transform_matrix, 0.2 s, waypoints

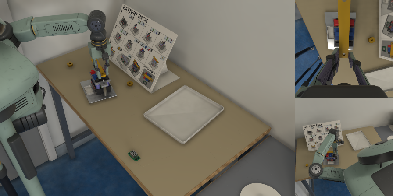R 634 49 142, 0 1 -100, 88 -48 -1, 25. Base. Camera -98 -732 925, 60 44 -67, 59 -81 0
matrix: 0.483 0.876 0.002 0.634 0.875 -0.483 0.015 0.049 0.014 -0.005 -1.000 0.142; gripper: 0.025
base: 0.000 0.000 0.000

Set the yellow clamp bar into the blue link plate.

matrix: 0.483 0.876 -0.001 0.631 0.876 -0.482 0.009 0.044 0.007 -0.005 -1.000 0.132; gripper: 0.000
base: 0.000 0.000 -0.001
